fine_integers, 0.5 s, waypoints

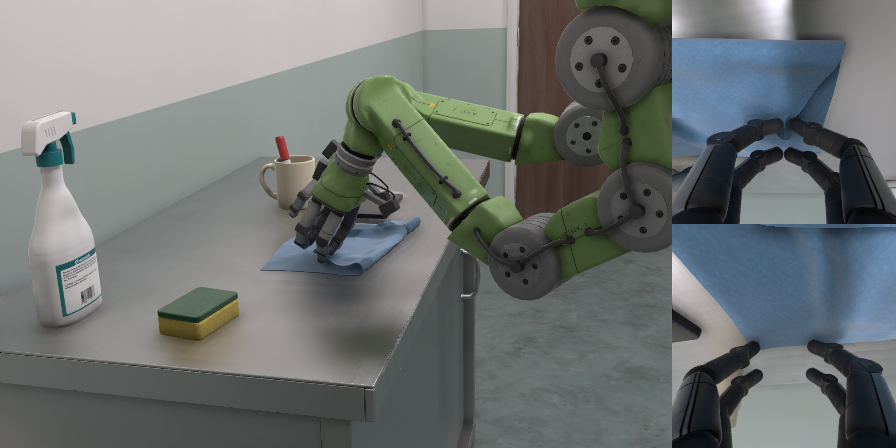R 682 298 26, 54 37 -75, -56 83 0, 52, tips 19 -34 147, 18 34 146, -18 34 147, -18 -34 147. L 500 383 24, 37 25 -89, -58 81 -2, 5, tips 19 13 143, 18 -8 141, -18 -8 141, -18 8 141. Camera -566 916 400, 85 -45 -27, -48 -88 -4
68182,29787,2614,-7161,23305,2760,5161,1860,-3362,14655,1842,3399,14641,-1842,3379,14674,-1842,-3369,14668,49985,38325,2394,-8316,25566,1701,520,1871,1286,14253,1842,-835,14078,-1842,-806,14086,-1842,808,14082

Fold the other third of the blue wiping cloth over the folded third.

68143,29748,2190,-7187,23339,2710,5169,1867,-3376,14716,1842,3431,14672,-1842,3408,14679,-1842,-3302,14663,50561,37749,2519,-8320,25564,1698,0,1873,271,14064,1842,165,13937,-1842,167,13904,-1842,-165,13900
